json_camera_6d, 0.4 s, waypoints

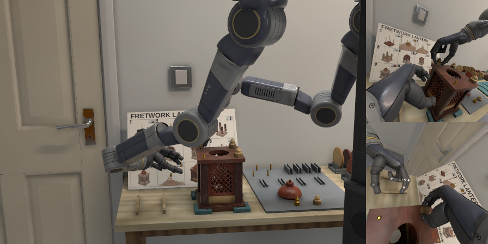R 58 68 1509, 2 98 22, -85 -9 52, 17, tips 14 29 124, 24 60 125, 6 63 125, -10 43 56, -22 41 51. L -15 138 1431, 87 43 23, 4 42 -91, 51, tips 15 -14 125, 24 -80 126, 6 -80 126, -10 -40 66, -21 -39 59. Base. Camera 581, -3 -98 -21
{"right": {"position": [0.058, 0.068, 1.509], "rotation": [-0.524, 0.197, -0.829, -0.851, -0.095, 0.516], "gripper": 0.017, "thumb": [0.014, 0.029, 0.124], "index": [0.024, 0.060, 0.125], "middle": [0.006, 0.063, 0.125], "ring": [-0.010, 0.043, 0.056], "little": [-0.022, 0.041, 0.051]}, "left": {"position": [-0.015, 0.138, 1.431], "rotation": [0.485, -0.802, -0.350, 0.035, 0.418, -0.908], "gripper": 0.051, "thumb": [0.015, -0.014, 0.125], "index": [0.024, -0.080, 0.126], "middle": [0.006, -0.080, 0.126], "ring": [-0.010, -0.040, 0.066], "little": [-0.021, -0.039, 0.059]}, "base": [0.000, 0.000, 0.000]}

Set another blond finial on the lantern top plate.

{"right": {"position": [0.057, 0.068, 1.515], "rotation": [-0.524, 0.197, -0.829, -0.852, -0.092, 0.516], "gripper": 0.003, "thumb": [0.015, 0.047, 0.118], "index": [0.022, 0.053, 0.123], "middle": [0.006, 0.052, 0.121], "ring": [-0.011, 0.042, 0.056], "little": [-0.021, 0.041, 0.051]}, "left": {"position": [-0.015, 0.138, 1.430], "rotation": [0.485, -0.801, -0.350, 0.035, 0.418, -0.908], "gripper": 0.051, "thumb": [0.015, -0.014, 0.125], "index": [0.024, -0.080, 0.126], "middle": [0.006, -0.080, 0.126], "ring": [-0.010, -0.040, 0.066], "little": [-0.021, -0.039, 0.059]}, "base": [0.000, 0.000, 0.000]}
